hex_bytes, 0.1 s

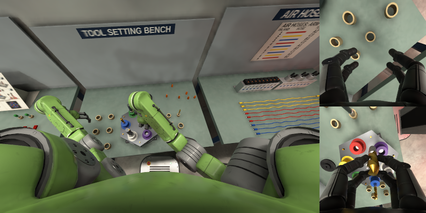R -81 627 244, 0 100 1, -26 1 -97, 15, tips 19 -15 146, 18 16 146, -18 5 142, -18 -5 142. L -534 692 260, 0 100 0, -71 0 -71, 71, tips 18 43 146, 18 -43 147, -18 -43 147, -18 43 147. Base. Head 0 60. Camera 853, 0 87 50, 100 0 0

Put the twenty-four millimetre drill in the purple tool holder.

7BC88182C800800800FF7800800800800800800800800800800800800800800800800800800701800800800800800800800800800800800800800800800800800
